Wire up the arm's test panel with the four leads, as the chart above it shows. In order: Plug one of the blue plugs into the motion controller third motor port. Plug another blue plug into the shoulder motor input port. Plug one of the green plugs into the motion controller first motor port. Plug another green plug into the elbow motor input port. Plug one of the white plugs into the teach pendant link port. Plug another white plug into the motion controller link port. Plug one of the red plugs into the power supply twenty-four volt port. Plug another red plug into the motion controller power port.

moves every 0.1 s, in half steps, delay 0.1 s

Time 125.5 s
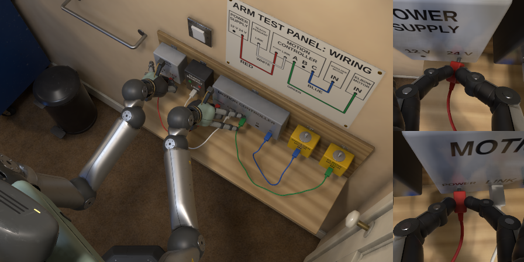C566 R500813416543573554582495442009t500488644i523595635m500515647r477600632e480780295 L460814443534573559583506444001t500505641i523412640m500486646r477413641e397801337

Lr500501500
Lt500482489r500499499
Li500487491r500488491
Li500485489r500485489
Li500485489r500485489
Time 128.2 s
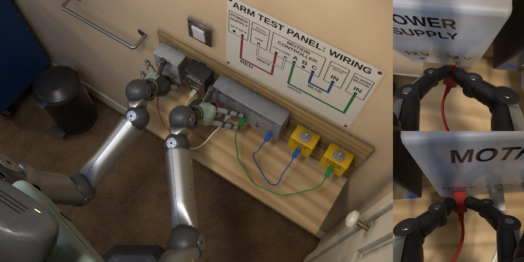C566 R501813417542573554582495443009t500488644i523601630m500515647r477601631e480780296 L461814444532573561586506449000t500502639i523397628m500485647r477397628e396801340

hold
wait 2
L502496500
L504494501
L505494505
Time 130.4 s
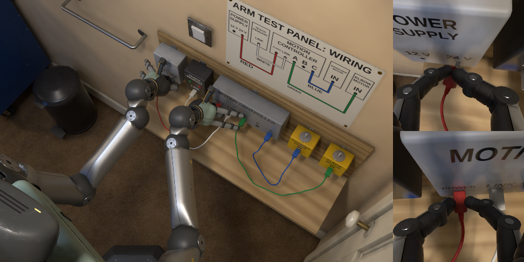C566 R501813417542573554582495443009t500488644i523602630m500515647r477602630e480780296 L461814444532573561586506449000t500501639i523397628m500485647r477397628e396801340

hold
hold
L502502500
L504506501
R497496494 L507508503
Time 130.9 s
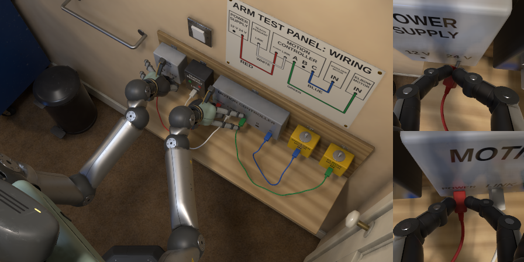C566 R501813417542573554582495443009t500488644i523602630m500515647r477602630e480780295 L461814444532573561586506448000t500501639i523397628m500485647r477397628e396801340

L505504505
L505502509
L506502511
L506502511
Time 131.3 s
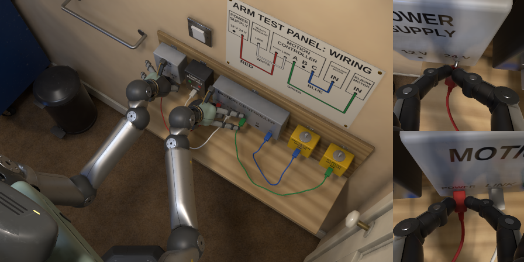C566 R501813417542573554582495443009t500488644i523602630m500515647r477603629e479780296 L461815444532573560586505448000t500501638i523397628m500485647r477397628e397801339

hold
L501498504
L498496498
L495496497
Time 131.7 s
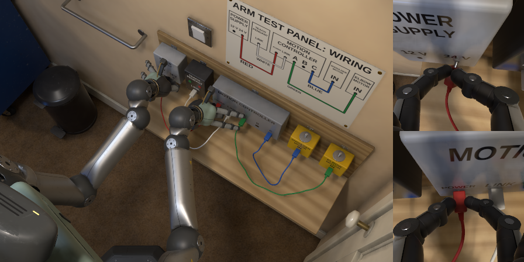C566 R501813416542573554582495443009t500488644i523602630m500515647r477603629e479780296 L461815444532573560586505449000t500500637i523397628m500485647r477397628e397801340

L497496494
L497496496
hold
hold
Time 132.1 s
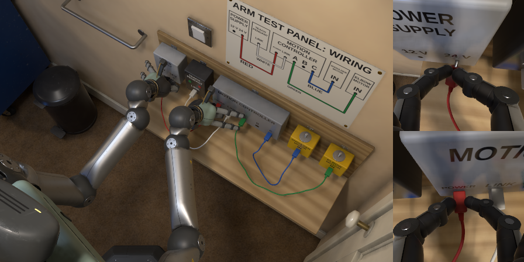C566 R501813417542573554582495443009t500488644i523602629m500515647r477603629e480780295 L461815443532573560585506448000t500501639i523397628m500485647r477397628e397801339

hold
hold
L498496498
hold
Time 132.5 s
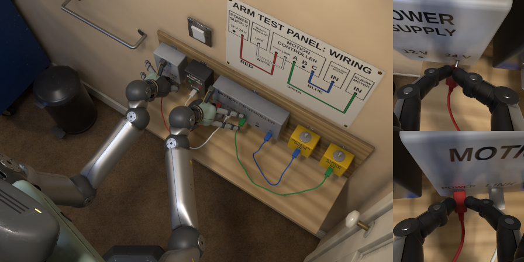C566 R501813417542573554582495443009t500488644i523602629m500515647r477603629e480780295 L461815443532573560585505448000t500502639i523397628m500486647r477397628e397801339

hold
L502494500503500506500
L504496501505500509500
L505496503505500507500
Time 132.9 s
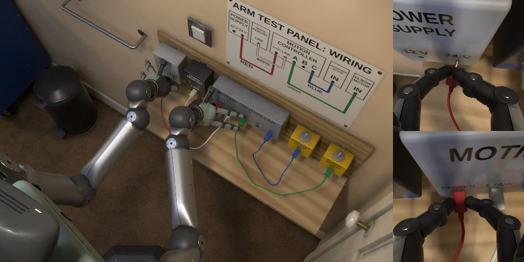C566 R501813416542573554582495443009t500488644i523602629m500515647r477603629e480780295 L461815444531573561585507448000t500502639i523397628m500486647r477397628e396801341

L505496507502500502500
L506496511499500496500
L506496513497500490500
L506496513494500489500
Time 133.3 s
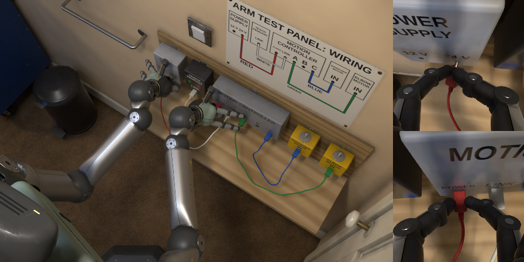C566 R501813416542573554582495443009t500488644i523603629m500515647r477603629e479780296 L461815444529574561585509448000t500501639i523397628m500486647r477397628e395800343

L504498512494500489500
L504498512499500492500
hold
L505498509505500503500
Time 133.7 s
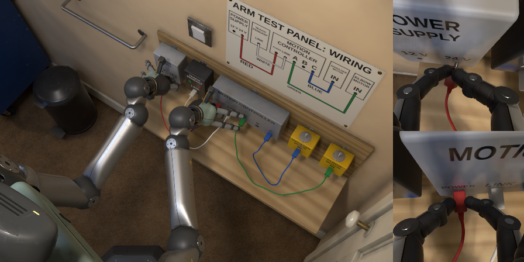C566 R501813416542573554582495443009t500488644i523603629m500515647r477603629e479780296 L461815444535574557585500448000t500501638i523397628m500485647r477397628e401800338

L505498507507500509500
L502498502
L497496496504500501500
L497496494
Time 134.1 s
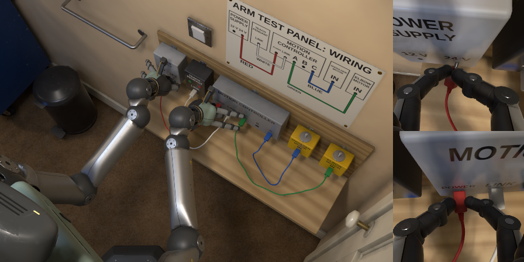C566 R501813416542573554582495443009t500488644i523603629m500515647r477603629e479780296 L461815444532574559585505448000t500501638i523397628m500485648r477397628e398800341

L497494494
hold
hold
hold
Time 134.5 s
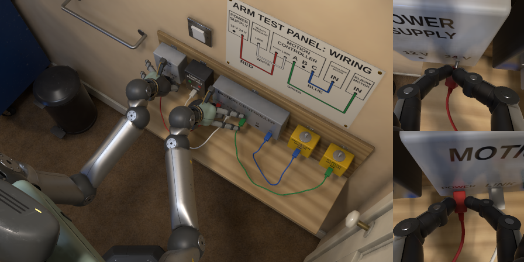C566 R501813416542573554582495443009t500488644i523603629m500515647r477603629e480780295 L461814444532574560585506448000t500502639i523397628m500486647r477397628e397801340

hold
hold
Rt500514494i500501499m500476490r500501499 L497498496502498500500
R499496496t500499500i500501500m500499500r500501500 L497500494502496500500
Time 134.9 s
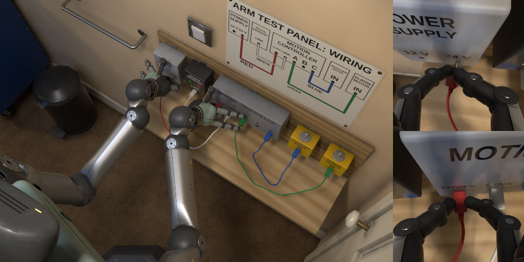C566 R501813416542573554582495443009t500488644i523603629m500515647r477603629e480780295 L461814444532574560585506448000t500502639i523397628m500486647r477397628e397801340

Rm500501500 L495502493502494502500
R499496496 L495506491503492504500
R499494496t500500499i500499501m500500499r500499501 L495508491502488502500
R497490492t500499499i500498502m500500499r500498502 L495514493500486502500e487496520
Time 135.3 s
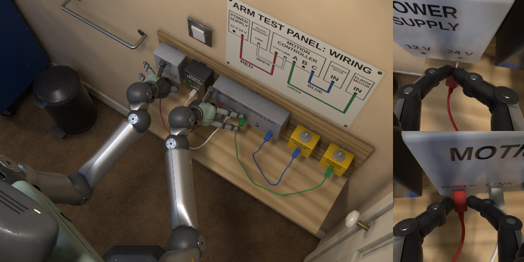C566 R501813416542573554582495443014t500486645i523602629m500518648r477603628e480780295 L460815443528573563587508452000t500502639i523397628m500486647r477397628e394801341

R494482487t500495500m500503499 L491524493500480502500
R491476481t500490500i500501500m500507499r500501500 L487534496500474502500
R490470473t500487501m500510500r500501499 L485540496500470500500
R491466465500500502500t500486501m500511500 L486542500500468500500
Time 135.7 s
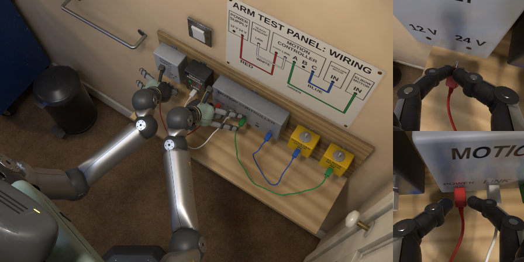C566 R499809414542573554582495443019t500483644i523601630m500520647r477602630e481781294 L458821442517573566594509466000t500502639i523397628m500486647r477397628e392800345

R495464450t500486501m500511500 L488542502500466500500
R499466437498500502500m500507500r500503498 L491540505500466500500
R500466431r500503497 L493540507500468500500
R502466431498498502500 L493536509500470502500
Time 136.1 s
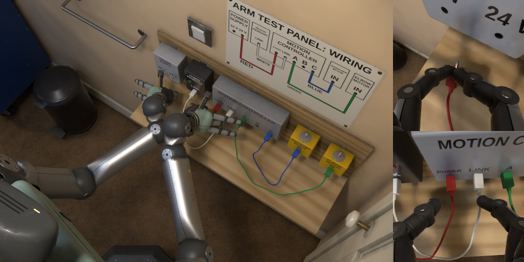C566 R498802404541573554582496444046t500468645i523601630m500532647r477600632e486784287 L454831443501573568599508490000t500502639i523397628m500486647r477397628e399799345

R501470437r500501499 L495528505500476502500e537482515
R500474445 L496522503500482500500e526486512
R498478456 L496518503500488500500
R497482464 L498512500500492500500
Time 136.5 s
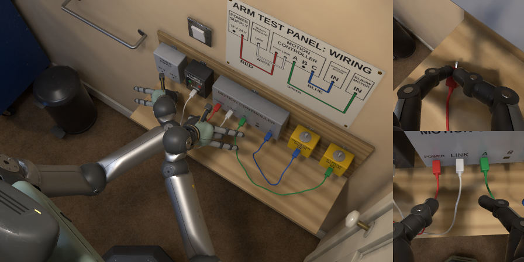C566 R498796391540574555583497444049t500466645i523601630m500533647r477603629e493787279 L453838445487573567599509509000t500502639i523397628m500486647r477397628e406795347

R496488476 L498508500500494500500
R498490484 L500506500
L500502498
hold
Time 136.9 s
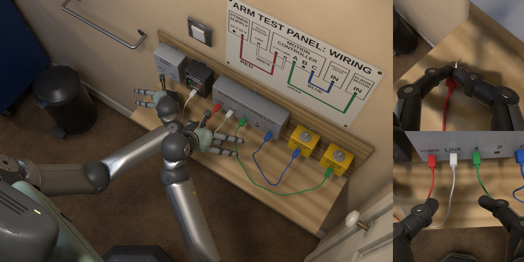C566 R498793385540574554583496444049t500466645i523601630m500533647r477603629e497786276 L453840445484573567599509514000t500502639i523397628m500486647r477397628e409794348

hold
hold
hold
hold
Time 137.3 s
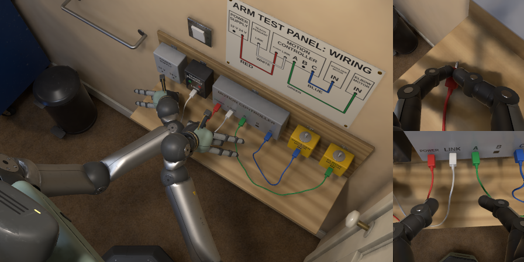C566 R498793385540574554583496444049t500466645i523601630m500533647r477603629e497786276 L453841445484573567599509514000t500502640i523397628m500486647r477397628e409794347

R498498498
L500498498
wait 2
Lt500492495m500521489
Lt500501500m500500499
L500500498m500499500
Lt500501500
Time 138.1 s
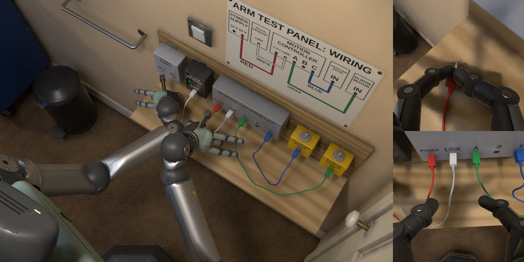C566 R498793385540574554583496444049t500466645i523601630m500533647r477603629e497786276 L453841445484573567599509514000t500503640i523397628m500486647r477397628e409794347

Lt500501500m500498500
Lt500505501m500498500
Lt500512504m500495500r500500501
Lt500517505m500492500
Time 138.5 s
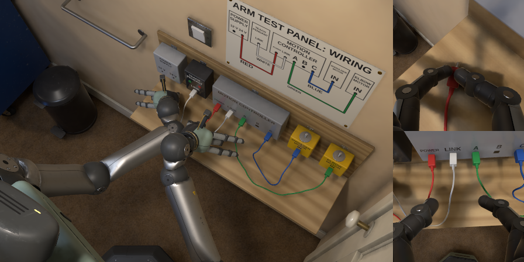C566 R498793385540574554583496444049t500466645i523601630m500533647r477603629e497786276 L453841445484573567599509514003t500505640i523397628m500484647r477397628e409794347

Lt500519504i500500501m500490499r500501501
Lt500517503m500491500
Lr500499499
Lm500497500
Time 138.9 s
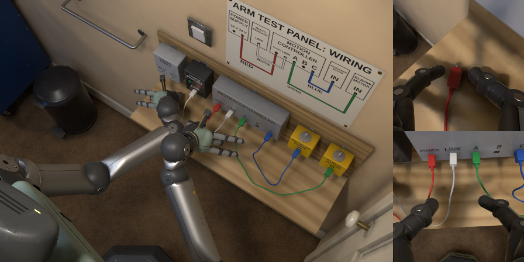C566 R498793385540574554583496444049t500466645i523601630m500533647r477603629e497786276 L453841445484573567599509514031t500523644i523397629m500475647r477399631e409794347

hold
Lt500502500
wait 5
L500498498
L499498496
L499496492502504498500
L496494488501508496500
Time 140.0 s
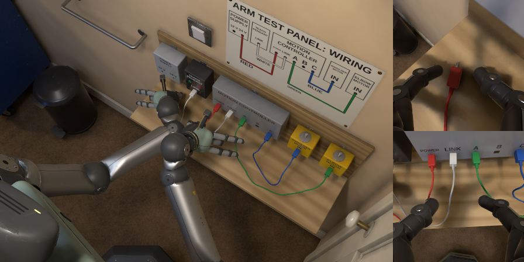C566 R498793385540574554583496444049t500466645i523601630m500533647r477603629e497786276 L453841445484573567599509514038t500528645i523399630m500473647r477398630e409794347

R497498496 L494494485499512496500
L496492484499512496500
L496494486501510496500
L497496490
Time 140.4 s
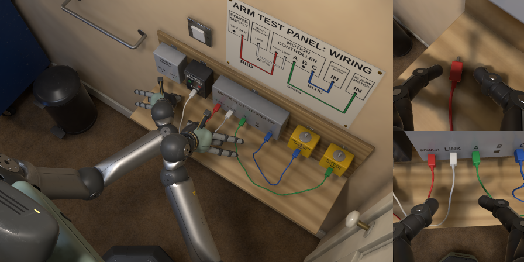C566 R497793385540574554583496444049t500466645i523601630m500533647r477603629e497786276 L453840443492573568600506506038t500529645i523399630m500473647r477398630e403798344

L499496496500502500500
hold
hold
hold
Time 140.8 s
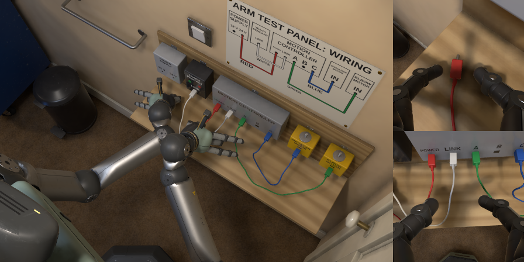C566 R497793385540574554583496444049t500466645i523601630m500533647r477603629e497786276 L453840442494573568600505503038t500529645i523399630m500473647r477398630e401799343

L498500500500504500500
L498504502500510500500
L496506503502512500500
L496508503502510500500
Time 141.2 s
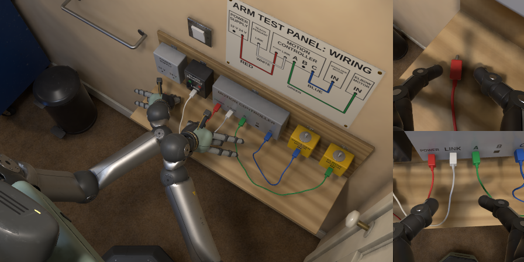C566 R497793385540574554583496444049t500466645i523601630m500533647r477603629e497786276 L453841442497573568600505499038t500529645i523399630m500473647r477398630e400799342

L496510501500506500500
L498508500
L500506498
L500504498
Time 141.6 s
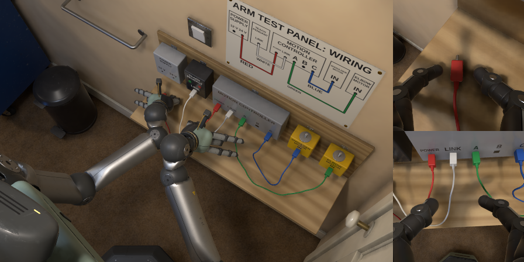C566 R497793385540574554583496444049t500466645i523601630m500533647r477603629e497786276 L452843443500573568600505495038t500529645i523399630m500473647r477398630e397800341

hold
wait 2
L500500498
L500502498
hold
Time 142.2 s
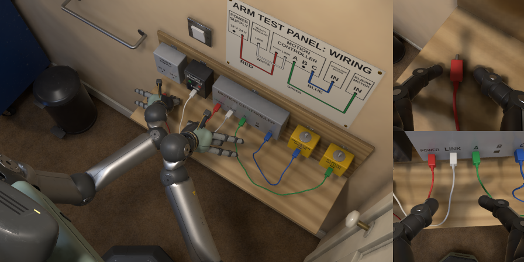C566 R497793385540574554583496444049t500466645i523601630m500533647r477603629e497786276 L452844443500573568600505495038t500529645i523399630m500473647r477398630e397800341

L500502498
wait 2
L498498498t500499500m500502500r500499499
L495496497t500496500m500505500
hold
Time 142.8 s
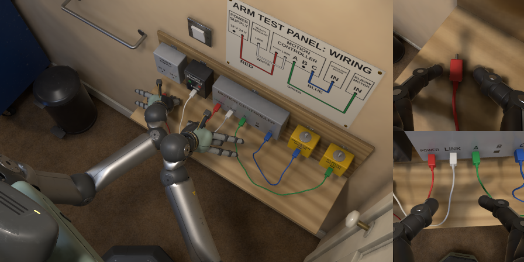C566 R497793385540574554583496444049t500466645i523601630m500533647r477603629e497786276 L452844443500573568600505495037t500528645i523399630m500473647r477398630e397800341

L496496499t500495500m500505500
Lt500496500m500505500
L498498498t500496500m500505500
Lt500496500m500505500
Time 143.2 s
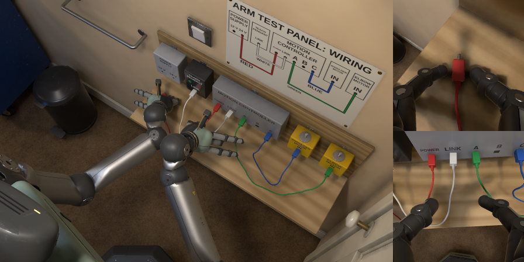C566 R497793385540574554583496444049t500466645i523601630m500533647r477603629e497786276 L451844443500573568600505495026t500523645i523399630m500479647r477399631e396801340

Lt500496500m500505500
Lt500496500m500505500
Lt500496500m500505500
L500498498t500496500m500505500
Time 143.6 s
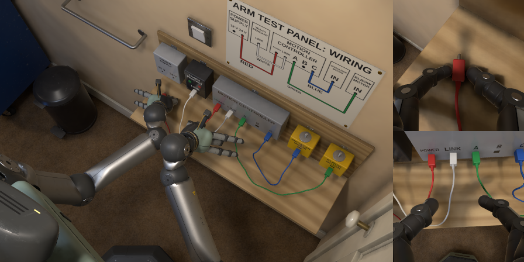C566 R497793385540574554583496444049t500466645i523601630m500533647r477603629e497786276 L451844443500573568600505495016t500519645i523399630m500485647r477399631e396801340

L500500498t500496500m500505500
Lt500496499i500499499m500508497r500499499
Lt500486494i500502501m500524488r500501501
Lt500476487i500505504m500537476r500504504
Lt500473485i500507506m500539473r500507506
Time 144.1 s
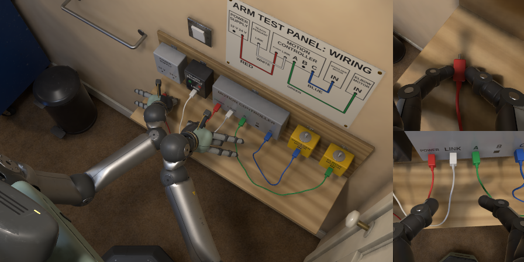C566 R497793385540574554583496444049t500466645i523601630m500533647r477603629e497786276 L451844443500573569600505495010t500516645i523401632m500488646r477400632e396801340

Lt500473485i500506504m500539473r500508506
Lt500474486i500504503
Li500503502r500506504
Li500505503r500506504
Li500494495r500494496
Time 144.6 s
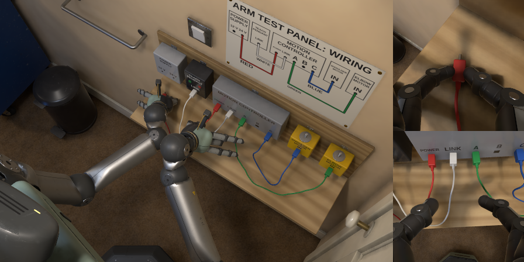C566 R497793385540574554583496444049t500466645i523601630m500533647r477603629e497786276 L451844443500573568600505495009t500515644i523409639m500488646r477408638e396801340

Li500491493r500485488
Li500488491
Li500490492
Lr500497497
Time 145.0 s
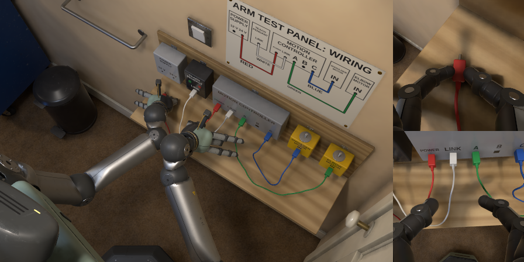C566 R497793385540574554583496444049t500466645i523601630m500533647r477603629e497786276 L451844443500573568600505495009t500515644i523401633m500488646r477398630e396801340

Lr500499500
Lr500501501
hold
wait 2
L497488496500504498500e486502504
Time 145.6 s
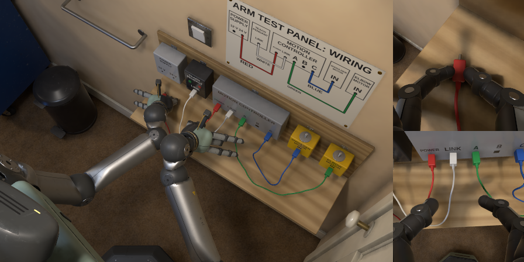C566 R497793385540574554583496444049t500466645i523601630m500533647r477603629e497786276 L451844443500573568600505495009t500515644i523397629m500488646r477397629e396801340

L497474492500510498500
L496456486500518498500
L497442482500526498500
L501436482502532500500
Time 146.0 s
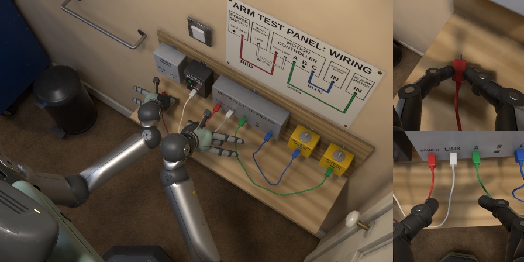C566 R497793385540574554583496444049t500466645i523601630m500533647r477603629e497786276 L451837441508573568599504485009t500515644i523397629m500488646r477398629e392802340

L506436483502534500500
L508438485500534500500
L512438486500534502500
L515446490500530502500
